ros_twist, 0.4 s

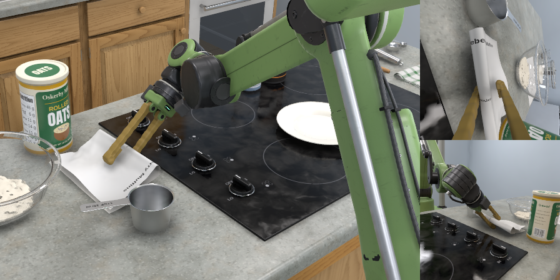R 791 -20 31, 0 75 -66, 1 66 75, 28. Camera -144 594 732, 63 -59 -50, -66 -75 5

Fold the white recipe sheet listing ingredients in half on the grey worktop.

twist: {linear: {x: -0.002, y: -0.022, z: -0.003}, angular: {x: -1.06, y: 0.00, z: -0.01}}
gripper: {position: 0.060}
